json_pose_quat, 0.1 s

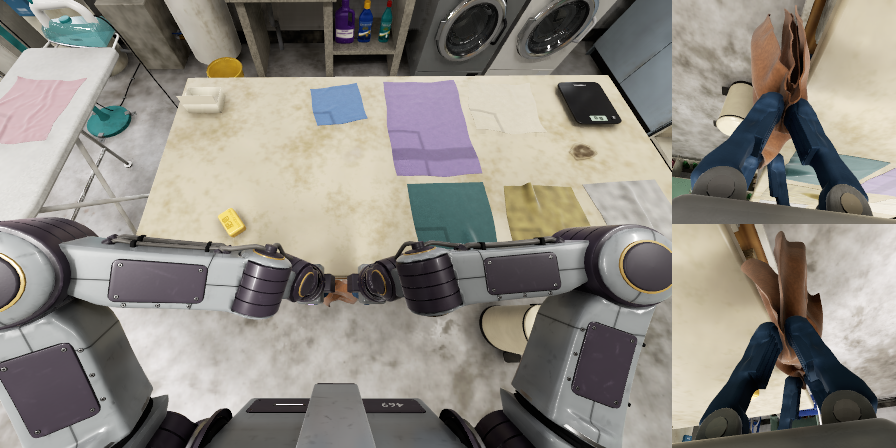R 265 -50 956, -1 25 -97, -100 0 1, 3. L 264 31 956, -1 -24 -97, 100 0 -1, 2. Base. Head 0 69. Camera 216 0 1481, 36 0 -93, 0 -100 0
{"right": {"position": [0.265, -0.050, 0.956], "rotation": [0.085, -0.701, 0.702, 0.090], "gripper": 0.003}, "left": {"position": [0.264, 0.031, 0.956], "rotation": [0.082, 0.702, 0.702, -0.086], "gripper": 0.002}, "base": [0.000, 0.000, 0.000], "head": [0.002, 1.200]}

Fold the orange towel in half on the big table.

{"right": {"position": [0.260, -0.050, 0.916], "rotation": [0.060, -0.698, 0.705, 0.114], "gripper": 0.005}, "left": {"position": [0.261, 0.031, 0.916], "rotation": [0.057, 0.698, 0.705, -0.111], "gripper": 0.000}}
